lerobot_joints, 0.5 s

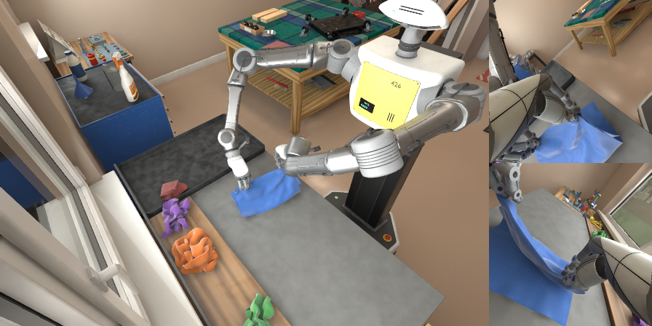R joints 72 63 -115 87 -6 26 69, 601 -241 85, 2 10 -100, 23 97 10, 0, tips 17 42 135, 26 53 135, 6 54 136, -11 52 131. L joints 96 19 -114 93 -46 14 130, 426 -175 153, 0 -2 -100, 23 97 -2, 0, tips 17 -43 136, 28 -54 136, 8 -55 136, -11 -51 131. Torso joints 792. Base. Camera 1027 448 1061, -37 -59 -72, -81 59 -7
{"right_j1.pos": 71.6, "right_j2.pos": 63.0, "right_j3.pos": -115.0, "right_j4.pos": 87.1, "right_j5.pos": -6.3, "right_j6.pos": 26.0, "right_j7.pos": 69.4, "right_grip.pos": 0, "right_thumb_x.pos": 17.0, "right_thumb_y.pos": 42.0, "right_thumb_z.pos": 135.3, "right_index_x.pos": 26.1, "right_index_y.pos": 52.9, "right_index_z.pos": 135.3, "right_middle_x.pos": 6.4, "right_middle_y.pos": 53.6, "right_middle_z.pos": 136.5, "right_ring_x.pos": -11.1, "right_ring_y.pos": 51.7, "right_ring_z.pos": 131.5, "left_j1.pos": 95.7, "left_j2.pos": 19.1, "left_j3.pos": -114.3, "left_j4.pos": 93.0, "left_j5.pos": -45.8, "left_j6.pos": 14.2, "left_j7.pos": 130.1, "left_grip.pos": 0, "left_thumb_x.pos": 17.1, "left_thumb_y.pos": -42.6, "left_thumb_z.pos": 135.9, "left_index_x.pos": 28.0, "left_index_y.pos": -54.1, "left_index_z.pos": 135.7, "left_middle_x.pos": 7.7, "left_middle_y.pos": -54.6, "left_middle_z.pos": 136.2, "left_ring_x.pos": -11.5, "left_ring_y.pos": -51.5, "left_ring_z.pos": 131.2, "t1.pos": 792.3, "forward.pos": 0.0, "left.pos": 0.0, "turn_left.pos": 0.0}

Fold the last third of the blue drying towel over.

{"right_j1.pos": 83.2, "right_j2.pos": 60.8, "right_j3.pos": -122.4, "right_j4.pos": 88.0, "right_j5.pos": -9.1, "right_j6.pos": 26.8, "right_j7.pos": 78.8, "right_grip.pos": 0, "right_thumb_x.pos": 19.7, "right_thumb_y.pos": 67.2, "right_thumb_z.pos": 124.8, "right_index_x.pos": 21.8, "right_index_y.pos": 40.7, "right_index_z.pos": 130.5, "right_middle_x.pos": 5.7, "right_middle_y.pos": 44.7, "right_middle_z.pos": 131.9, "right_ring_x.pos": -11.1, "right_ring_y.pos": 52.4, "right_ring_z.pos": 131.4, "left_j1.pos": 98.1, "left_j2.pos": 20.1, "left_j3.pos": -115.0, "left_j4.pos": 95.0, "left_j5.pos": -45.4, "left_j6.pos": 13.1, "left_j7.pos": 131.9, "left_grip.pos": 0, "left_thumb_x.pos": 20.9, "left_thumb_y.pos": -70.8, "left_thumb_z.pos": 125.0, "left_index_x.pos": 21.9, "left_index_y.pos": -40.3, "left_index_z.pos": 130.1, "left_middle_x.pos": 6.2, "left_middle_y.pos": -46.0, "left_middle_z.pos": 132.1, "left_ring_x.pos": -11.5, "left_ring_y.pos": -51.8, "left_ring_z.pos": 131.1, "t1.pos": 792.3, "forward.pos": 0.0, "left.pos": 0.0, "turn_left.pos": 0.0}
